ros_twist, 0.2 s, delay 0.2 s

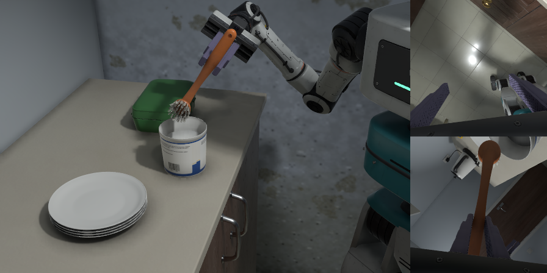R 341 -368 263, 76 65 -10, -59 60 -54, 24. L 419 335 301, 0 0 -100, 0 -100 0, 128. Camera 850 528 669, -42 -76 -49, -87 49 -3

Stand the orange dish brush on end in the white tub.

right_twist: {linear: {x: 0.004, y: -0.009, z: -0.163}, angular: {x: -0.03, y: -0.03, z: 0.05}}
right_gripper: {position: 0.015}
left_twist: {linear: {x: 0.000, y: 0.000, z: 0.000}, angular: {x: 0.00, y: 0.00, z: 0.00}}
left_gripper: {position: 0.128}
